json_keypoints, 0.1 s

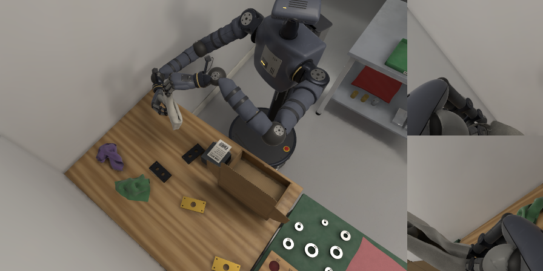R 644 -101 246, -26 97 -4, 97 26 0, 0, tips 14 42 126, 21 52 126, 4 49 125, -12 47 122, -27 49 110. L 626 -63 458, 56 -32 -77, -67 38 -64, 0, tips 14 -38 125, 23 -52 126, 3 -51 126, -13 -47 122, -28 -49 110. Base. Camera 817 621 1386, -20 -40 -89, -85 52 -5
{"right": {"points": [675.0, -216.8, 250.9, 634.7, -103.4, 246.3, 654.0, -98.3, 246.4], "thumb": [13.6, 42.3, 125.6], "index": [21.5, 52.2, 126.2], "middle": [3.8, 49.3, 125.2], "ring": [-12.5, 47.1, 121.7], "little": [-27.2, 49.3, 109.6]}, "left": {"points": [558.9, -24.3, 550.0, 619.0, -58.9, 451.6, 632.3, -66.5, 464.4], "thumb": [14.3, -38.5, 125.2], "index": [22.5, -51.7, 126.1], "middle": [3.2, -51.0, 126.2], "ring": [-12.6, -46.9, 121.9], "little": [-28.0, -48.9, 109.6]}, "base": [0.0, 0.0, 0.000]}

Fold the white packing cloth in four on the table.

{"right": {"points": [674.9, -216.8, 251.0, 634.6, -103.4, 246.4, 654.0, -98.3, 246.4], "thumb": [17.5, 68.3, 114.5], "index": [19.5, 36.1, 119.2], "middle": [4.8, 43.5, 122.6], "ring": [-12.5, 47.3, 121.7], "little": [-27.1, 49.3, 109.6]}, "left": {"points": [558.8, -24.3, 550.1, 618.8, -58.9, 451.6, 632.3, -66.6, 464.6], "thumb": [18.6, -70.9, 110.3], "index": [19.1, -33.8, 118.5], "middle": [4.8, -41.4, 121.0], "ring": [-12.6, -46.8, 121.9], "little": [-27.8, -49.5, 109.5]}}
